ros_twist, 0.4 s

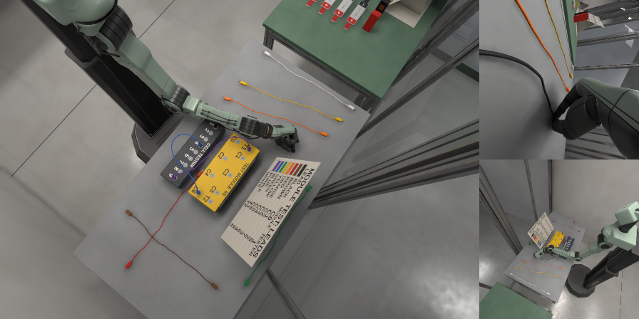R 718 227 18, 70 -12 -70, 21 98 4, 0, tips 17 43 148, 22 68 151, 8 52 79, -14 49 71. Base. Camera 761 -192 1289, -14 17 -98, 76 65 0

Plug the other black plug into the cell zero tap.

twist: {linear: {x: -0.020, y: -0.007, z: 0.083}, angular: {x: 0.19, y: 0.14, z: -0.13}}
gripper: {position: 0.000}
thumb: {thumb_x: -0.001, thumb_y: -0.031, thumb_z: 0.020}
index: {index_x: -0.007, index_y: 0.033, index_z: 0.022}
middle: {middle_x: 0.000, middle_y: 0.003, middle_z: -0.007}
ring: {ring_x: 0.000, ring_y: 0.004, ring_z: -0.010}
cmd_vel: {linear: {x: 0.000, y: 0.000}, angular: {z: 0.000}}
